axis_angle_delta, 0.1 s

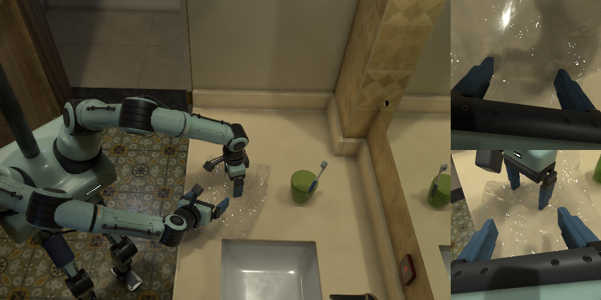R 371 310 873, -28 83 -49, 92 38 12, 93. L 333 444 797, -2 1 -100, -88 47 2, 94. Camera 918 -159 1961, -46 45 -77, 69 73 1

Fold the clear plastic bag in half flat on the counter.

right position: -0.3 3.4 -2.4; rotation: -0.07 0.88 -0.46 7.6
left position: 0.0 0.1 -0.1; rotation: 0.42 0.90 0.12 0.5
